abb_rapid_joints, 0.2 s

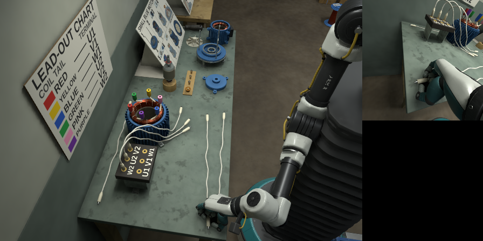R joints 7 2 71 -42 -76 120, 422 -365 -3, 29 -11 -95, -25 -97 3, 12, tips 17 28 106, 17 66 108, 7 43 74, -10 40 66, -21 39 60. Torso joints 458. Base. Camera 752 -300 911, -58 -28 -77, -44 90 0
MoveAbsJ [6.6,1.5,71.5,-42.0,-75.9,119.9], vmax, fine, tool0;
g_MoveTo 11.9;
Set_thumb [17.1,27.6,106.0];
Set_index [17.4,65.7,107.8];
Set_middle [6.6,43.3,74.0];
Set_ring [-10.1,40.1,66.0];
Set_little [-21.0,39.0,59.6];
Set_torso [458.1];
Set_base [0.0,0.0,0.0];

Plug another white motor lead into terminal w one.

MoveAbsJ [6.7,1.6,71.1,-42.0,-75.7,120.0], vmax, fine, tool0;
g_MoveTo 6.8;
Set_thumb [17.2,30.9,106.6];
Set_index [18.4,60.7,107.8];
Set_middle [6.6,43.3,74.1];
Set_ring [-10.1,40.1,65.8];
Set_little [-20.8,39.0,59.1];
Set_base [-0.1,0.0,0.0];
